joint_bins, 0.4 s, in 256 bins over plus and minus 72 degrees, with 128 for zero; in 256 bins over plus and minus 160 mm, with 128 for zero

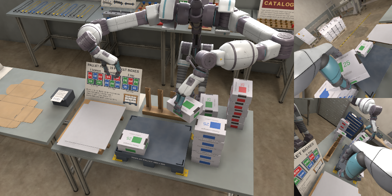R joints 87 70 -43 97 116 -92 -62, 632 -421 1082, 0 0 -100, 2 100 0, 31, tips 22 32 153, 30 83 155, 6 84 155. L joints 124 40 -90 100 75 -63 39, 800 54 1087, -2 -1 -100, -90 44 1, 106, tips 21 3 153, 30 -123 155, 6 -124 155. Torso joints 436. Base. Camera 1796 176 2035, -70 -23 -67, -27 96 -5

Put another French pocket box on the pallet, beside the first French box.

128 128 128 128 128 128 128 67 128 128 128 128 128 128 128 128 128 126 109 123 105 114 121 157 195 129 128 129 128 128 128 128 128 128 128 128 128 128
